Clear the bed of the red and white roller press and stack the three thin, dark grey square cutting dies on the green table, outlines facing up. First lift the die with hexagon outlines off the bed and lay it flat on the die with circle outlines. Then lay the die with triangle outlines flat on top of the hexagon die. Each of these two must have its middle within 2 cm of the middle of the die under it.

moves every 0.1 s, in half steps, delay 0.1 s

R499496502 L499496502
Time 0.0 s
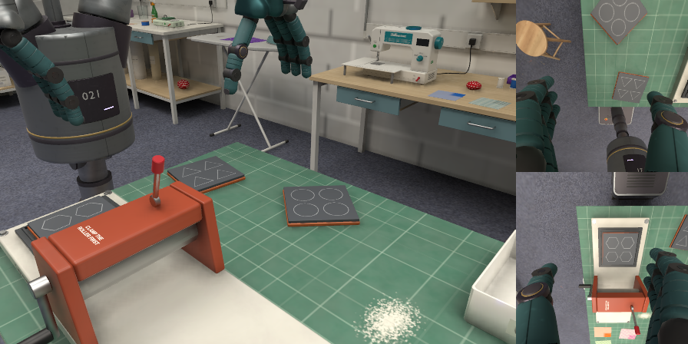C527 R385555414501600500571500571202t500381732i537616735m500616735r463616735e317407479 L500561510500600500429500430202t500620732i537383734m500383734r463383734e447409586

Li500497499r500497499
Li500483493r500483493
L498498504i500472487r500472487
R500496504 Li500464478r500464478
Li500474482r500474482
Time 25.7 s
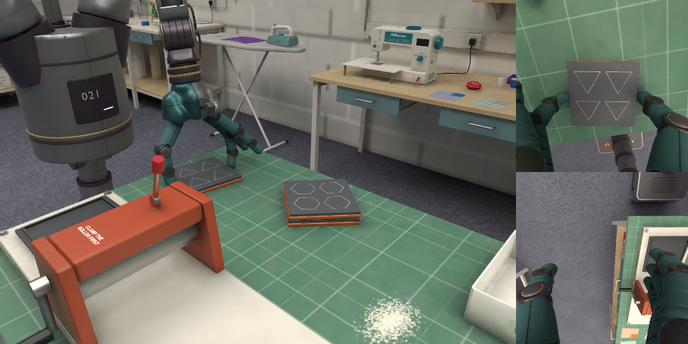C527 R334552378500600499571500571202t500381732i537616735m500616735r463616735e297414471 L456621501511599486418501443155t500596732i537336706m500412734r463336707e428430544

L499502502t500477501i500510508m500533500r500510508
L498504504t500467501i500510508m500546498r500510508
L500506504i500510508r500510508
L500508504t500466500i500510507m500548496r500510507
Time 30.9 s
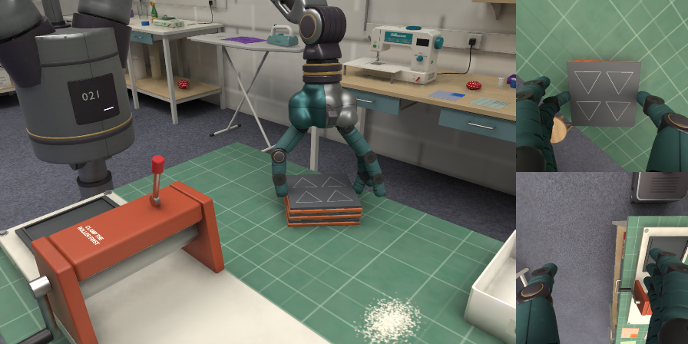C527 R334552378500600499571500571202t500381732i537616735m500616735r463616735e297414471 L530614459502599483400501497149t500593731i537376732m500416734r463375732e470480558

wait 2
Lt500475502m500536499
Lt500492501m500512501
Lt500501500m500499500
hold
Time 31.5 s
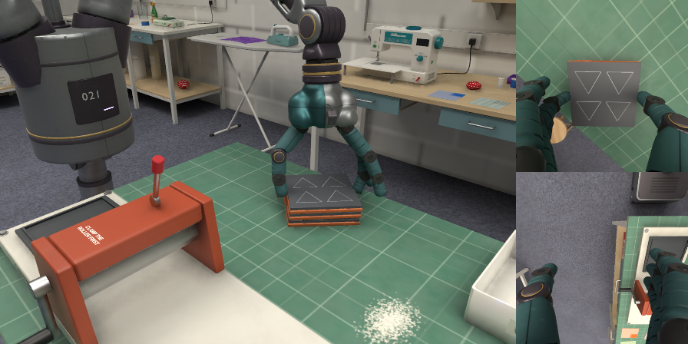C527 R334552378500600499571500571202t500381732i537616735m500616735r463616735e297414471 L531614459502598483400501497151t500595731i537376732m500415734r463375732e470480558

Lt500501500m500499500
Lt500502500m500498500
L498502504t500506501i500493497m500493501r500493497
Lt500511501i500477488m500486500r500477488
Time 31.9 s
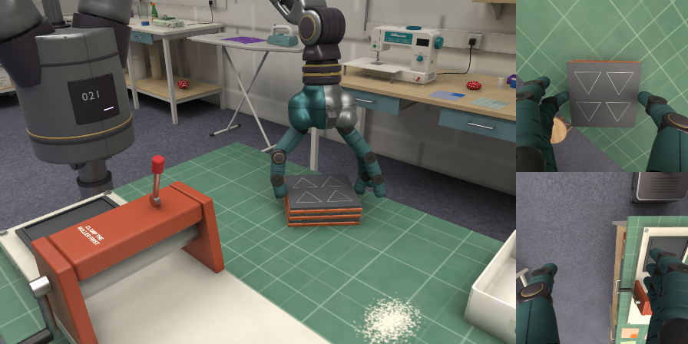C527 R334552377500600499571500571202t500381732i537616735m500616735r463616735e297414471 L530614459502599483400501497158t500598731i537376732m500412734r463375732e470480558

Li500473485m500489500r500473485
Lt500504500i500475484m500495500r500477485
Lt500499500i500483487r500484487
Lt500497500i500489491m500501500r500489491
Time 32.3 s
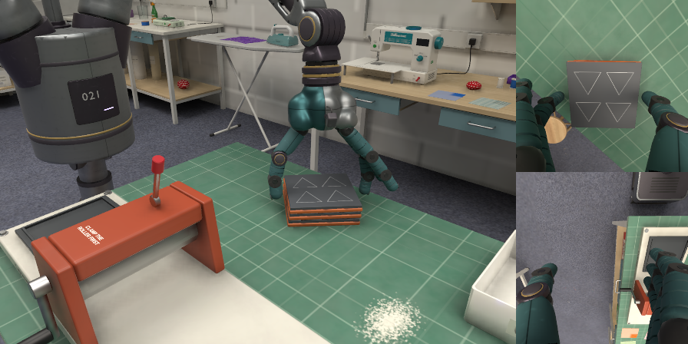C527 R334552378500600499571500571202t500381732i537616735m500616735r463616735e297414471 L530615459502599483400501497179t500607732i537345714m500400734r463346715e470481558

Lt500496500r500493494
Lt500496500i500497497r500497497
L498494504
L498484504i500499499r500495495
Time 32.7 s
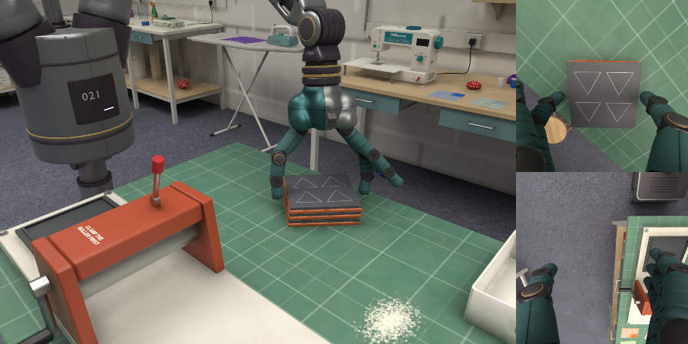C527 R334552378500600499571500571202t500381732i537616735m500616735r463616735e297414471 L530615459502599483400501497173t500602732i537337708m500401734r463341711e470481557

L498468504r500496496
L498446504r500496496
L495430507r500496496
L490408513r500496496
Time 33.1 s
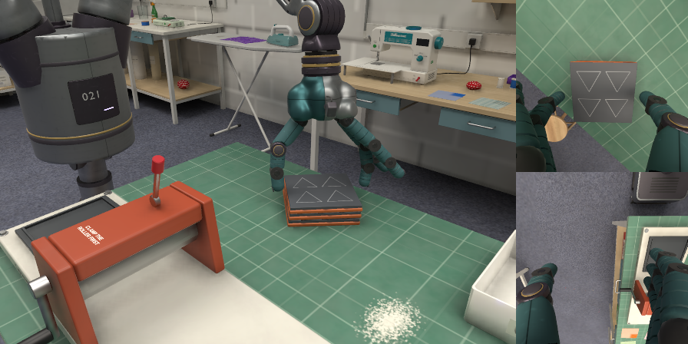C527 R334552378500600500571500571202t500381732i537616735m500616735r463616735e297414471 L530607459502598483400502497172t500602732i537336707m500401734r463343713e470476559

L482398523r500496496e500432526
L476394531r500496496
L471400538r500496497
L473416534
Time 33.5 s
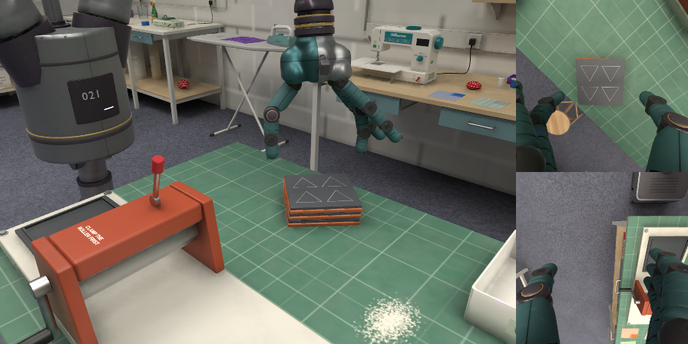C527 R334552378500600500571500571202t500381732i537616735m500616735r463616735e297414471 L526588464504598482400503497172t500602732i537336707m500401734r463346716e470457565

L477434525r500494494
L484456517r500494494
L491472511r500494494
L495486507r500491492
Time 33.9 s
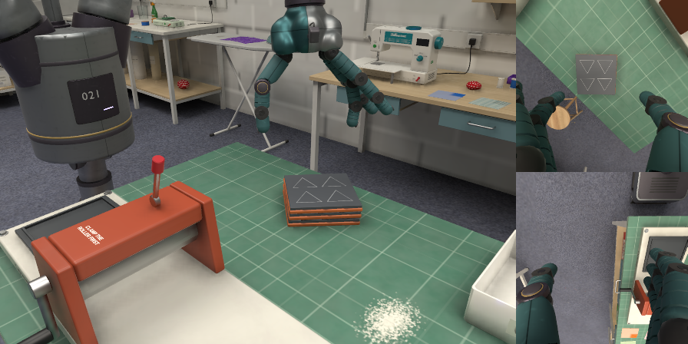C527 R334552378500600500571500571202t500381732i537616735m500616735r463616735e297414471 L522575468503598482400503497172t500602732i537336707m500401734r463345715e467444572

L498494506
hold
Lr500494494
Lr500494494
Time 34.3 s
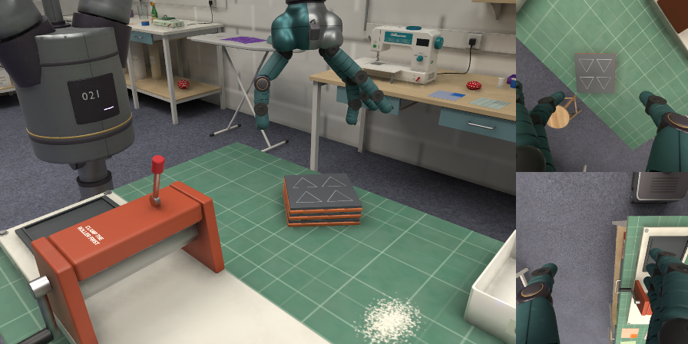C527 R334552378500600499571500571202t500381732i537616735m500616735r463616735e297414471 L522575468502599483400501497172t500602732i537336707m500401734r463340711e467443572

hold
Lr500496496
hold
L497498503r500496496
Lr500496496
L499496502r500496496
Lr500496496
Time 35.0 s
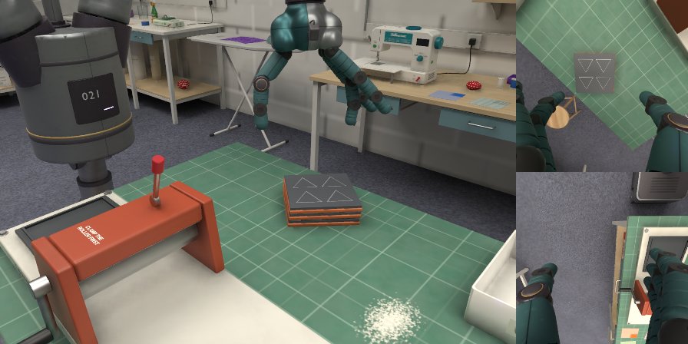C527 R334552378500600499571500571202t500381732i537616735m500616735r463616735e297414471 L521575468502599483400501497172t500602732i537336707m500401734r463343713e467443572

Lr500492493
Lr500491492
hold
Lr500494494
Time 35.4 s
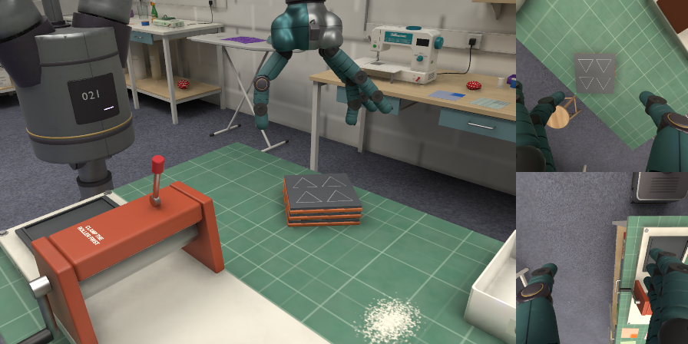C527 R334552378500600499571500571202t500381732i537616735m500616735r463616735e297414471 L522575468502599483400501497172t500602732i537336707m500401734r463341712e467443572

Lr500494494
Lr500494494
Lr500496496
hold
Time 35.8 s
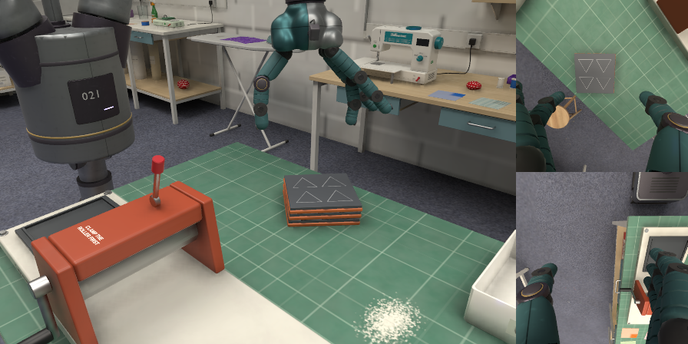C527 R334552378500600499571500571202t500381732i537616735m500616735r463616735e297414471 L522575468502599483400501497172t500602732i537336707m500401734r463341711e467443572

Lr500496496
Lr500496496
Lr500496496
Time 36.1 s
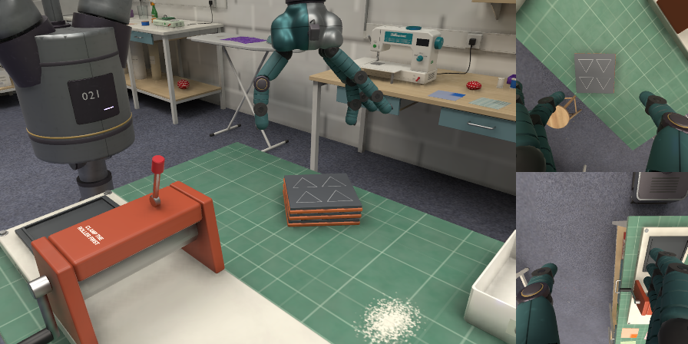C527 R334552378500600499571500571202t500381732i537616735m500616735r463616735e297414471 L522575468502599483400501497172t500602732i537336707m500401734r463343713e467443572

Lr500496496
Lr500492493
Lr500491492
hold
Lr500494494
Lr500494494
Lr500494494
Lr500496496
hold
Lr500496496
Lr500496496
Lr500496496
Lr500496496
Lr500491492
hold
hold
Lr500494494
Lr500495495
Lr500494495
Lr500496496
Lr500496496
Lr500499499
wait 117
done
